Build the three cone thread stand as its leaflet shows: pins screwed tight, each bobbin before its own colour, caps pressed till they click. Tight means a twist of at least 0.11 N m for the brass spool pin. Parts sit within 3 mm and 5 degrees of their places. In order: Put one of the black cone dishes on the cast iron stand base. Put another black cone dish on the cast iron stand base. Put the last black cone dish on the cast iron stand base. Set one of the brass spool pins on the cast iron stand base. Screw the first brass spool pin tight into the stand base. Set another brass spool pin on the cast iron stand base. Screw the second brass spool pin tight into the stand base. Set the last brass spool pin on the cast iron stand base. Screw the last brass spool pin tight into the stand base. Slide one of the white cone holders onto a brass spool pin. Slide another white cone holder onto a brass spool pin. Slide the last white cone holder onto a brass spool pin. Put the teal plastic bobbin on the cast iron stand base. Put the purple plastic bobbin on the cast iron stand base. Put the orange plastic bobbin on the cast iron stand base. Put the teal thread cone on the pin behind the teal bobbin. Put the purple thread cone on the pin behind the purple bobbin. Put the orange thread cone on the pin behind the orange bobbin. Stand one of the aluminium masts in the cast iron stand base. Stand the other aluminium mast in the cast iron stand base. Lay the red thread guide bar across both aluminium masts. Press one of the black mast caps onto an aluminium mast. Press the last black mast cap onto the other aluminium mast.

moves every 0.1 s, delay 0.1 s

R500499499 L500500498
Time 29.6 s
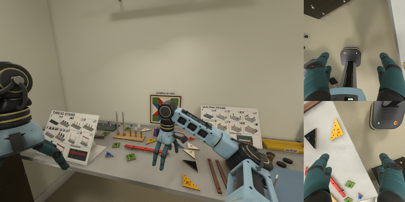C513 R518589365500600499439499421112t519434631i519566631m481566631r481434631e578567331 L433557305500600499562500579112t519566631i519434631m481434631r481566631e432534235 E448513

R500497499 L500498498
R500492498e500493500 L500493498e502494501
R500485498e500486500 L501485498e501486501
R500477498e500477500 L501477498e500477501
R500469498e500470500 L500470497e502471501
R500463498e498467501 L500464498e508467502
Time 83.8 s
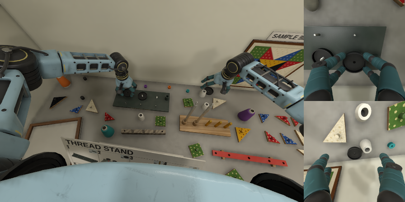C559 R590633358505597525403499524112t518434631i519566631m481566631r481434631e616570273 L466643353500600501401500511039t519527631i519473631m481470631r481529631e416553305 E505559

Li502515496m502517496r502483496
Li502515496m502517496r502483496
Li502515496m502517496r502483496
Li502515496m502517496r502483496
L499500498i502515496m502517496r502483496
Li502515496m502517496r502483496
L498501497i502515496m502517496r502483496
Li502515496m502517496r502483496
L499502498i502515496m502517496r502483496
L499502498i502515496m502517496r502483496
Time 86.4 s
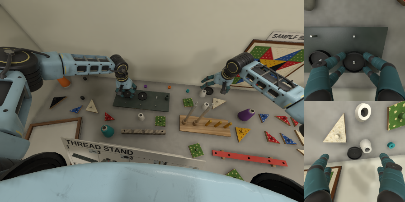C559 R590633358505597525403499524112t518434631i519566631m481566631r481434631e616570273 L465645352500600501401500511039t519527631i519473631m481470631r481529631e416554305 E505559

L499504500i502515496m502517496r502483496
L499505500i502515496m502517496r502483496
L499505499i502515496m502517496r502483496
L499505499i502515496m502517496r502483496
L499504499i502515496m502517496r502483496
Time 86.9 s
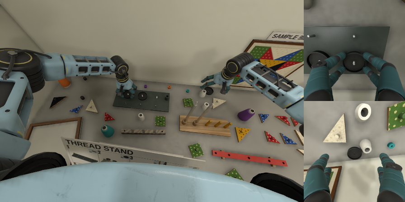C559 R590633358505597525403499524112t518434631i519566631m481566631r481434631e616570273 L465647352500600501401500511039t519527631i519473631m481470631r481529631e417555305 E505559

L500503500i502515496m502517496r502483496
Li502515496m502517496r502483496
Li502515496m502516496r502483496
Li502515496m502516496r502483496
Li502515496m502516496r502483496
Li502515496m502516496r502483496
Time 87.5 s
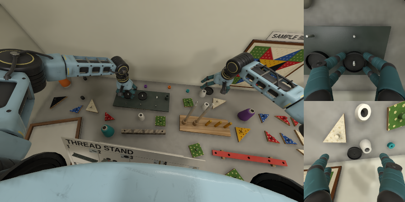C559 R590633358505597525403499524112t518434631i519566631m481566631r481434631e616570274 L465648353500600501401500511040t519528631i519472631m481469631r481530631e417555305 E505559

Li502515496m502516496r502483496
Li502515496m502516496r502483496
Lt499495499i501508498m501509498r501490498
Lt500499500i500501500m500501500r500499500
Lt500502500i500498500m500498500r500502500
Lt500504500i500496500m500496500r500504500
Lt500506500i500494500m500495500r500505500
Lt500507500i500493500m500495500r500506500
Lt500506500i500494500m500495500
Lt499505500i500494500m500495500r500505500
Li500496501
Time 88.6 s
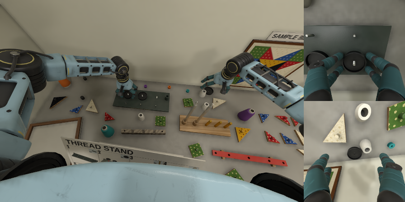C559 R590633358505597525403499524112t518434631i519566631m481566631r481434631e616570273 L465648353500600501401500511054t519535631i519466630m481464631r481535631e417555305 E505559

hold
Lt500499500i500502500m500503500r500497500
Lt500493499i500509499m500511499r500489499
Lt500488499i500516498m500517498r500483498
Lt500488498i500518497m500517497r500482497
